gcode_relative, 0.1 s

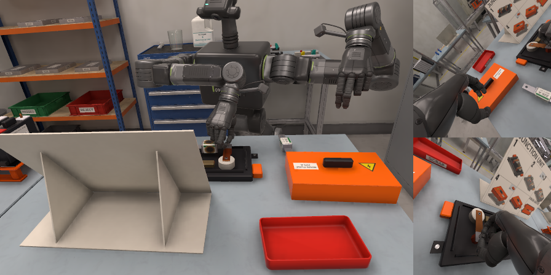R 450 135 51, 0 0 -100, 100 -7 0, 2, tips 17 34 106, 18 59 108, 7 43 74, -10 40 66, -22 39 60. L 344 440 192, 0 0 -100, -100 0 0, 32, tips 15 -24 124, 23 -70 125, 7 -70 125, -10 -40 66, -22 -39 60. Base. Camera 1120 429 467, -78 -42 -46, -44 90 -8

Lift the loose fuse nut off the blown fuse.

T1 G91 G1 X0.0 Y0.0 Z0.0 A0.0 B0.0 C0.0 S0.0
T1 M100 (thumb) 0.0 1.7 -0.5
T1 M100 (index) 0.1 -0.9 -0.4
T2 G91 G1 X0.0 Y0.0 Z0.0 A0.0 B0.0 C0.0 S31.8
